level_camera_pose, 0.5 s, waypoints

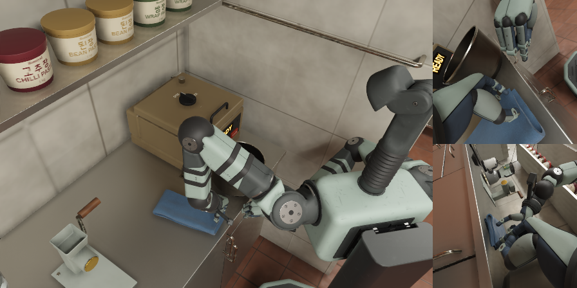R 154 1037 678, -53 83 19, -84 -49 -23, 0, tips 18 37 68, 14 40 104, 5 37 63, -8 34 56. L 62 1044 681, -3 100 -8, -45 -9 -89, 20, tips 12 -16 104, 13 -62 106, 5 -37 62, -8 -34 56. Camera 1086, 3 71 71, 100 -5 0
R539759420447583519416451477000t500500500i500500500m500500500r500500500 L515761420497600492455491411020t500500500i500500500m500500500r500500500

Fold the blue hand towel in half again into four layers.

Rt500500501i500499500r500500501 L515766421496600492455491411021t501499500m500500499r500500499
